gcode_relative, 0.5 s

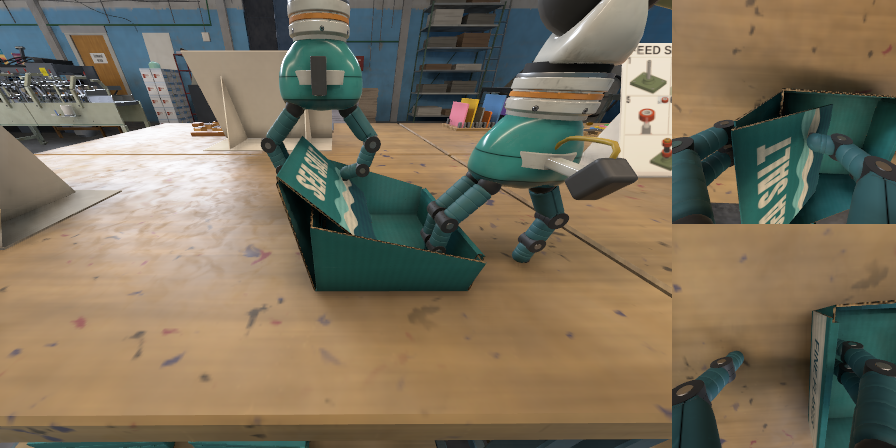R 407 -173 897, 0 3 -100, -1 100 3, 89, tips 0 -54 146, 12 53 147, -12 52 147. L 488 16 955, 0 0 -100, 0 -100 0, 45, tips 0 31 130, 12 -30 130, -12 -31 131. Base. Head 0 32. Camera 197 0 1066, 85 0 -53, 0 -100 0

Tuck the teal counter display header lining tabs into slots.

T1 G91 G1 X0.5 Y6.7 Z32.3 A0.0 B0.0 C0.0 S80.7
T1 M100 (thumb) 0.0 4.8 -0.5
T1 M100 (index) 0.0 -6.9 -1.7
T1 M100 (middle) 0.0 -5.5 -0.3
T2 G91 G1 X-0.1 Y3.1 Z-8.7 A0.0 B0.0 C0.0 S38.6
T2 M100 (index) 0.0 5.1 0.0
T2 M100 (middle) 0.0 4.7 -0.1
